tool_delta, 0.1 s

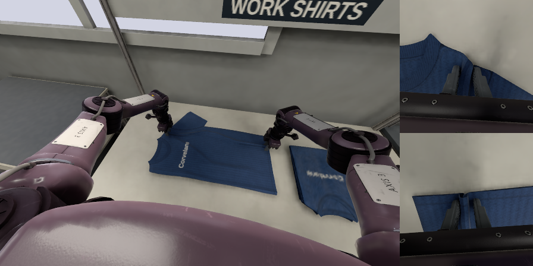R 401 706 406, 0 100 1, -18 1 -98, 23. L -208 706 514, 0 100 1, 18 -1 98, 23. Base. Head 11 54. Camera 721, 0 81 58, 100 0 0

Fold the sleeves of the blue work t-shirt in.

R500504503500500500498 L500497502500500500498 B500500500
